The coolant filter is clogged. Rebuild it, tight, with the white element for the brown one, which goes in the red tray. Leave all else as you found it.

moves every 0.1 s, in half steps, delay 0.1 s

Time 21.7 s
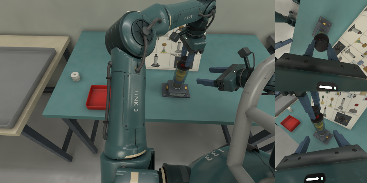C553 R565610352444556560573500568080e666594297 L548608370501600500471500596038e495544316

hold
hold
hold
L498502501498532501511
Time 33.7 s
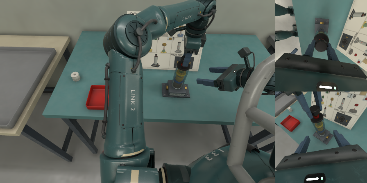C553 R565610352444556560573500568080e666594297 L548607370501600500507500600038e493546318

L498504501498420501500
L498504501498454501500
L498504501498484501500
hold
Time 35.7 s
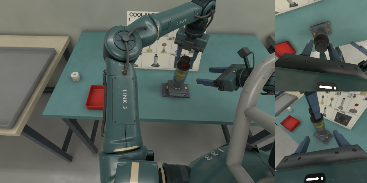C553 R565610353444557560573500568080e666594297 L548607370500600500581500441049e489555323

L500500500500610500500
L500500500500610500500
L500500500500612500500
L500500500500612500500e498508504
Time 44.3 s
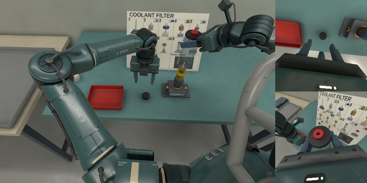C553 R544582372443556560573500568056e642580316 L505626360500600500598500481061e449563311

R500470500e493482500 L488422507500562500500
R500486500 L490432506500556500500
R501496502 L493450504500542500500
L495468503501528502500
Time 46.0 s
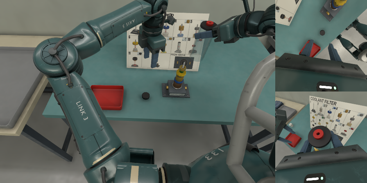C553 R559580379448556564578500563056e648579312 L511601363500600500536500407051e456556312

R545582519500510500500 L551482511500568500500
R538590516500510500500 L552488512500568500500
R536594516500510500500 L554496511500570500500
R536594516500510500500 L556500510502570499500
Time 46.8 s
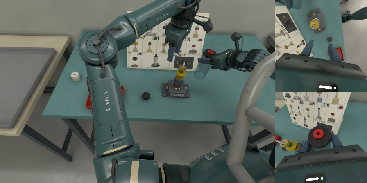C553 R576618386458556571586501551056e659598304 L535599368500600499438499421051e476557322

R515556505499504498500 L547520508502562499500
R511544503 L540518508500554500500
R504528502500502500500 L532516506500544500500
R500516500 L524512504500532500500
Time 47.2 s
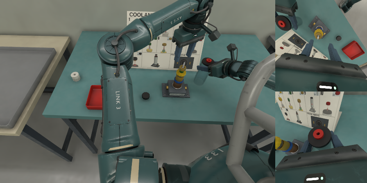C553 R579630387460557572588500548056e660603302 L545603370500600499411500455051e485560325

R499506498 L513506502502518499500
L506502501502508499500
R500506500
hold
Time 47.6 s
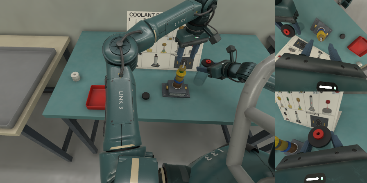C553 R579631387460556573588500548056e660605301 L547604370500600500406500467051e488562325

hold
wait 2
R500506500500500500524 L500508500
L500516500
R500502500 L500532500
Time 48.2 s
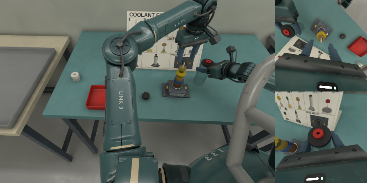C553 R579632387460556572588501548064e660605301 L548605370500600500406500467051e488562326

R501498497 L500542500
R507496489 L500546500
R513494475 L500542500
R520490457 L502530499
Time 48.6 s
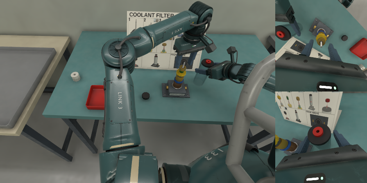C553 R580631386460556573588500548080e661605301 L548614370500600500406500467051e486566327

R522488441500498500500 L502518499500502500468
R511490430500492500500
R492494423500488500500e528490466 L500504500
R463498422500484500500e513496483
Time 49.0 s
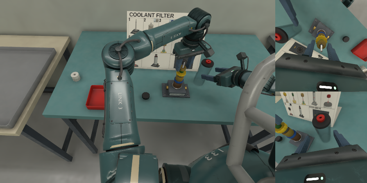C553 R583629372458556571586500551080e668604293 L548617370500600500405500468037e486568327

R436502427500480500486e496502505
R421506441500478500500
R419504456500480500500
R432504474497484499500
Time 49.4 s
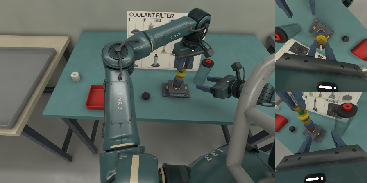C553 R569629358448556565578500563066e668605293 L548618370500600500405500467027e486568327

R449502487498488501500
R472500496500494500500
R489500497
R497500499
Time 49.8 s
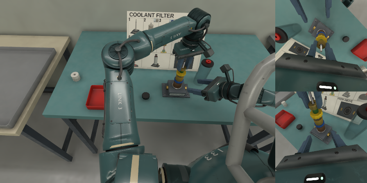C553 R560630355444556561573500568066e663607299 L548618370500600500405500467027e486568327

R498500501
hold
hold
hold
L501500502500476500500
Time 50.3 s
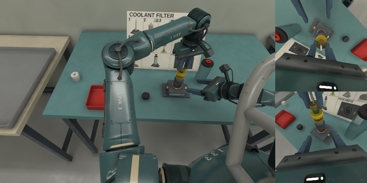C553 R559630355444556561573500568066e662607299 L548618370500600500405500467027e486568327

L501500502500448500500
L501500502500418500500e502486496
L501500502500398500500
L501500502500388500500
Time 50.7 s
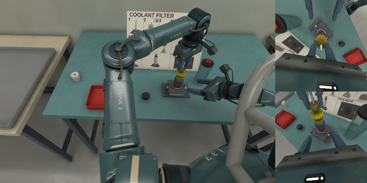C553 R559629355444556561573500568066e662607299 L548618370500600500422500437027e486567327

L501500502500386500500
L501500502500388500500
L501500502500388500500
L501500502500386500500e507482496
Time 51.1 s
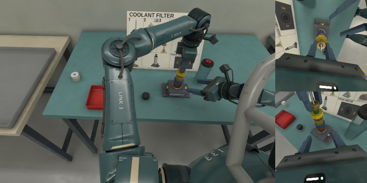C553 R559629355444556561573500568066e662607299 L547617370500600500494500400027e486564326

L501500502500386500500
L501500502500386500500
L502500503499388498500
L502500503499388498500
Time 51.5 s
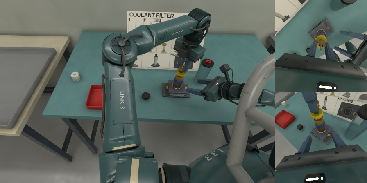C553 R559629355444556561573500568066e662607299 L547617370500600500570500429027e487561325

L502500503500386500500e509480492
L501500502500386500500
L501500502500386500500
L501500502500386500500
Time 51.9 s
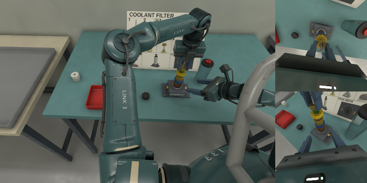C553 R559630355444556561573500568066e662607299 L548617369500600500600500504027e488557324

L501500502500386500500
L499502503500388500500
L499502503499388498500e512480493
L499502503500388500500
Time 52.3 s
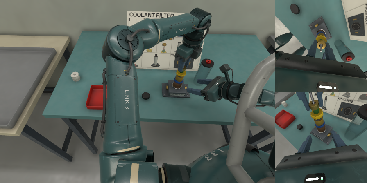C553 R559629355444556561573500568066e662607299 L548617370500600500563500577027e490554322

L499502503500392500500
L499502503500410500500
L498502501498434501500
L500502500498464501500
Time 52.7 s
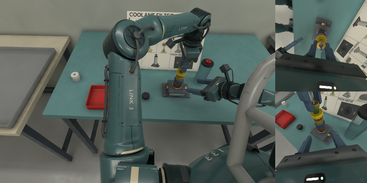C553 R559629355444556561573500568066e662607299 L548617370500600500492500600027e492550320

hold
hold
L500502500500526500513
L500502500500556500500
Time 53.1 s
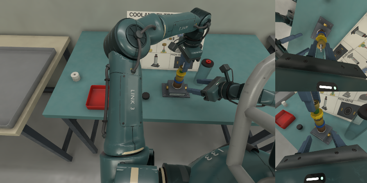C553 R559629355444556561573500568066e662607299 L548617370500600500476500597027e493549320

L498500501498584501500
L498498501500602500500
L500500500500608500500
L500500500500610500500
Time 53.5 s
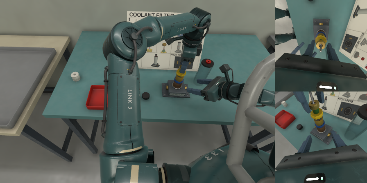C553 R559630355444556561573500568066e662607299 L548617370500600500533500594040e491552322

L500500500500612500500e494514506
L500500500502612499500
L502500499502612499500
L500500500500612500500
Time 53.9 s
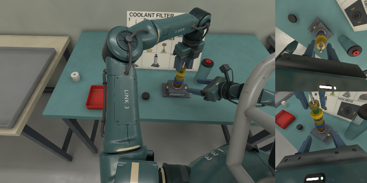C553 R559630355444556561573500568066e662607299 L548617370500600500592500539040e489556323

L500500500500612500500
L501500502500610500500
L500500500500610500500e495510503
L500500500500612500500
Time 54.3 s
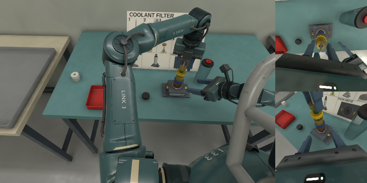C553 R559629355444556561573500568066e662607299 L548617370500600500591500458040e488560325

L500500500500612500500
L500500500500612500500
L498500501502612499500
L500500500500612500500
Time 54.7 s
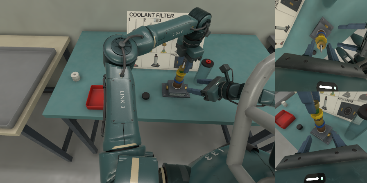C553 R559630355444556561573500568066e662607299 L548617370500600500530500405040e487563326

L500500500500610500500
L500500500500610500500e498506501
L500500500500612500500
R500500500 L500500500500612500500
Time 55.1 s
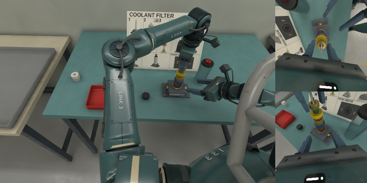C553 R559630355444556561573500568066e662607299 L548617370500600500449500414040e486566327

L500500500500612500500
L500500500500612500500
L500500500500612500500
L500500500500608500500
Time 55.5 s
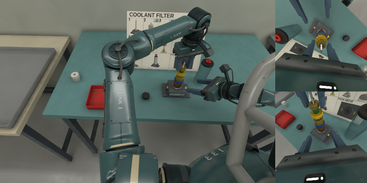C553 R559630355444556561573500568066e662607299 L548617370500600500402500480040e486568327

L500500500500590500500
L500502500500562500478e500498500
L500500500500506500500
L500498500500450500500
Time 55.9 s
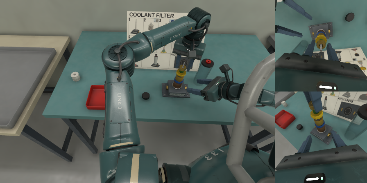C553 R559630355444556561573500568066e662607299 L548617370500600500410500545036e486570328

L500500500500414500500
L500500500500396500500
L500500500500388500500
L500500500500388500500
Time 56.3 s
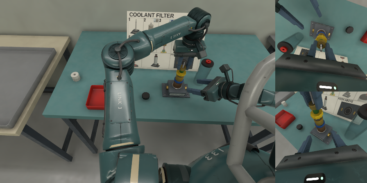C553 R559630355444556561573500568066e662607299 L548617370500600500400500492027e486568327

L500500500500388500500
L501500502498388501500e504486495
L501500502498388501500
L503500501500388500500
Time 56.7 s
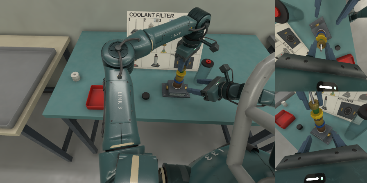C553 R559630355444556561573500568066e662607299 L547617370500600500440500420027e486566327

L503500501500388500500
L501500502500390500500
L501500502500390500500e507484496
L502500503500388500500
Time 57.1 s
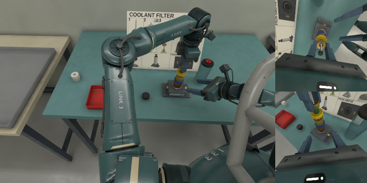C553 R559630355444556561573500568066e662607299 L547617370500600500519500402027e486564326

L502500503500388500500
L502500503500388500500
L502500503500388500500
L502500503500388500500e507482493
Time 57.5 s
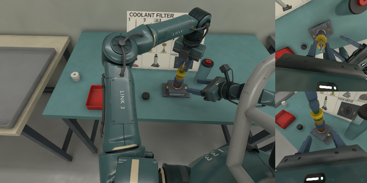C553 R559629355444556561573500568066e662607299 L547617369500600500585500448027e487560325

L502500503500388500500
L502502503500388500500
L500502504500388500500
L499502503500388500500e511480491
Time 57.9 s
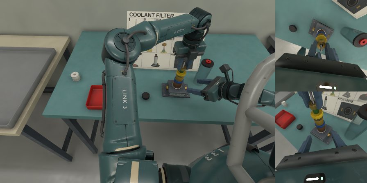C553 R559629355444556561573500568066e662607299 L548617369500600500596500528027e489557324

L499502503500388500500
L499502503500388500500
L499502503500388500500
L499502503500390500500
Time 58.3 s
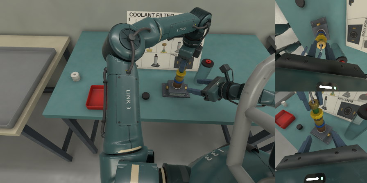C553 R559630355444556561573500568066e662607299 L548617370500600500543500590027e491553322

L498502501500402500500
L498502501500422500500
L498502501500454500500
hold
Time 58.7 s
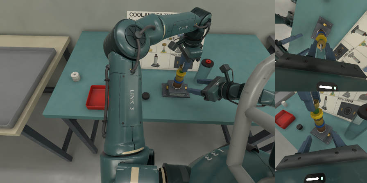C553 R559630355444556561573500568066e662607299 L548617370500600500473500596027e493549320

hold
hold
L500502500500532500513
L498502501500566500500
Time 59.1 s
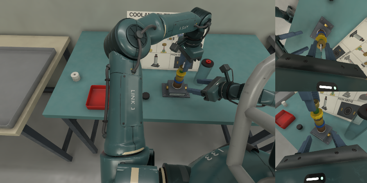C553 R559630355444556561573500568066e662607299 L548617370500600500466500594027e493549320

L500500500500590500500
L500498500500604500500e493512507
L500500500500610500500
L500500500500612500500
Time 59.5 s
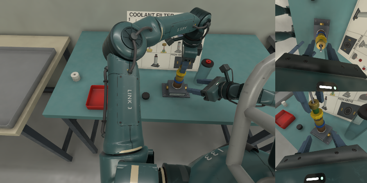C553 R559630355444556561573500568066e662607299 L548617370500600500527500596040e491552321

L500500500500612500500
L500500500500612500500
L500500500499612498500
L500500500499612498500
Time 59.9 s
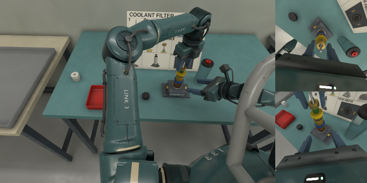C553 R559630355444556561573500568066e662607299 L548617370500600500590500544040e489556323

L501500502502612499500
L500500500502610499500e495508503
L500500500500610500500
L500500500500612500500
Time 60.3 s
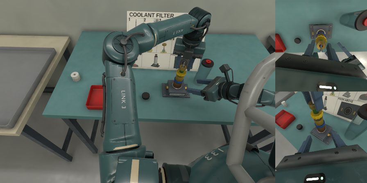C553 R559630355444556561573500568066e662607299 L548617370500600500593500463040e488560325

L500500500500612500500
L500500500502612499500
L500500500502612499500
L500500500500610500500
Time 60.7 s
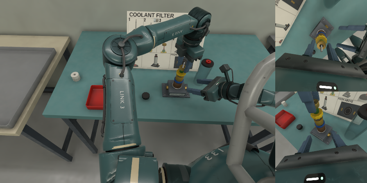C553 R559630355444556561573500568066e662607299 L548617370500600500534500406040e487563326

L500500500500610500500
L500500500500612500500e502506503
L500500500500612500500
L502500499500612500500
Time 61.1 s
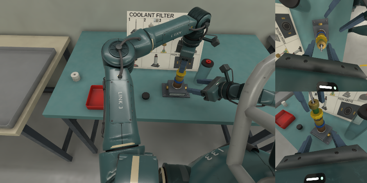C553 R559630355444556561573500568066e662607299 L547617370500600500454500411040e486566327

L500500500500612500500
L500500500500612500500
L500500500500610500500
L500500500502608499500
